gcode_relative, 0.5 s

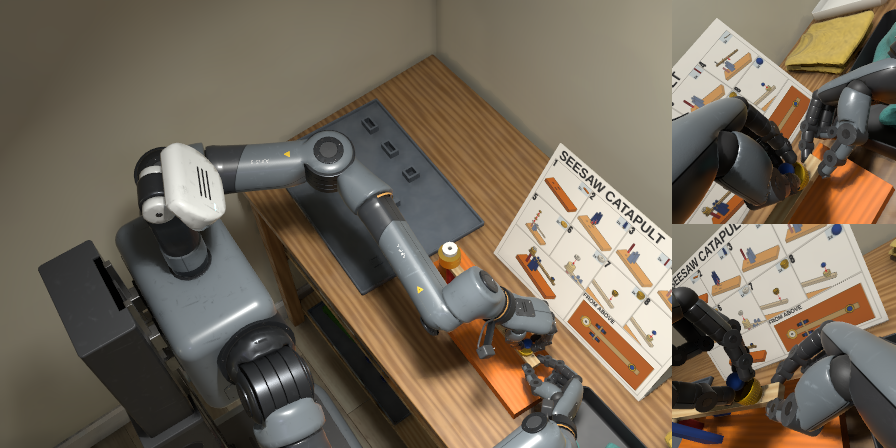R 508 -336 114, 2 93 -37, 97 -11 -23, 6, tips 17 29 123, 24 58 125, 6 45 63, -14 43 56. L 507 -305 160, 0 0 -100, -91 42 0, 11, tips 16 -32 123, 24 -57 125, 6 -61 125, -14 -43 56. Camera -1 -751 1562, 21 52 -83, 85 -52 -11

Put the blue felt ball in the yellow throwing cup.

T1 G91 G1 X0.0 Y0.0 Z0.0 A0.0 B0.0 C0.0 S0.0
T2 G91 G1 X-2.5 Y0.1 Z-3.5 A0.0 B0.0 C0.0 S0.0
